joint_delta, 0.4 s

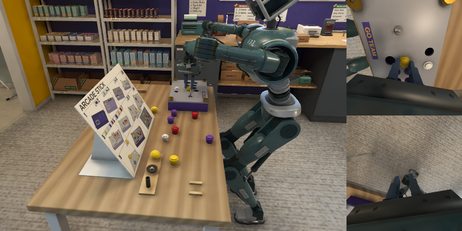R joints 113 95 -102 124 -85 100 82, 310 -410 122, 0 0 -100, -79 -61 0, 25. L joints 104 19 -105 103 -79 77 -25, 407 24 81, 0 0 -100, 96 -27 0, 24. Torso joints 326. Base. Camera 378 1232 572, 8 -87 -49, -100 -10 0

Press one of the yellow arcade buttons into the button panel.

L491498493500489492502477 B500500500
